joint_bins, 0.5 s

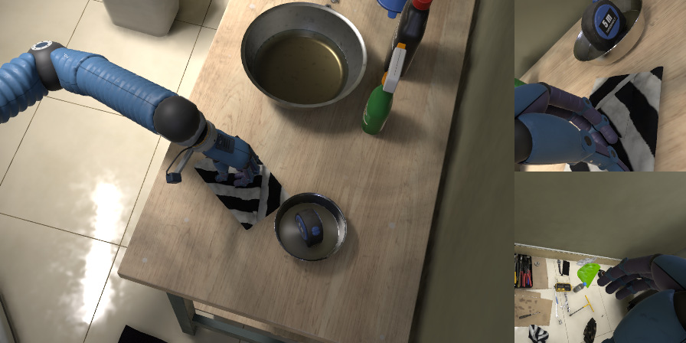R joints 112 18 -74 102 -112 102 -102, 688 102 1106, 0 0 -100, 100 0 0, 116, tips 15 -27 139, 23 111 142, 6 111 142, -11 112 137. L joints -44 53 85 111 55 -90 33, 272 929 897, 0 -1 -100, -54 -84 1, 24, tips 15 -22 144, 23 -61 142, 6 -61 142, -10 -62 137. Torso joints 224. Camera 746 693 2107, -35 22 -91, 47 88 4

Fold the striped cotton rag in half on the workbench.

128 128 128 128 128 128 128 255 128 128 128 128 128 128 128 128 128 128 128 128 128 130 127 126 127 129 127 86 128 133 127 128 124 128 128 124 128 128 124 128 128
